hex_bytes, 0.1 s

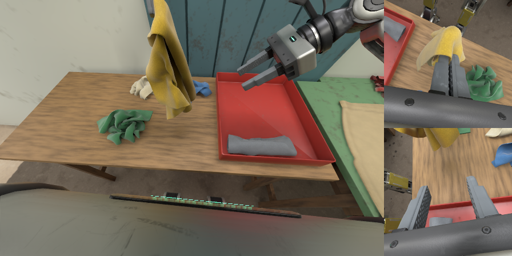R 137 210 286, -76 66 0, 0 1 100, 50. L -57 69 270, 9 87 -49, -99 1 -16, 2. Base. Head 5 58. Camera 1268, 0 85 53, 100 0 0

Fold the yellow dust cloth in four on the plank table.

7F384E81A89383A79F87E80F81081A7D57B288DFFF800800800800800
